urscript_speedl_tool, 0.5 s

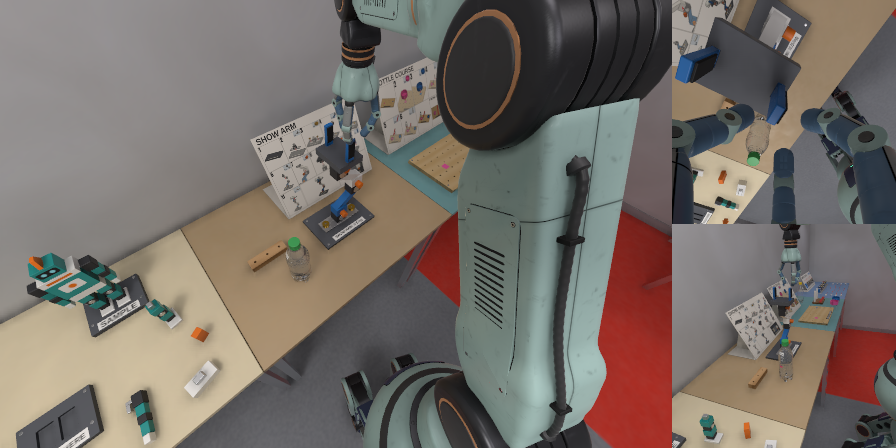R 41 372 526, 1 100 0, 63 0 -77, 40, tips 0 -35 147, 21 12 150, -22 13 150. Base. Camera 780, 0 82 58, 100 0 0

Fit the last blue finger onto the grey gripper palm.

speedl(in_tool([0.000, 0.000, 0.000, 0.00, 0.00, 0.00]), a=5)
rq_move(224)
set_thumb([0.000, 0.000, 0.000])
set_index([-0.024, -0.015, -0.008])
set_middle([0.027, -0.015, -0.008])
set_base([0.000, 0.000, 0.000])
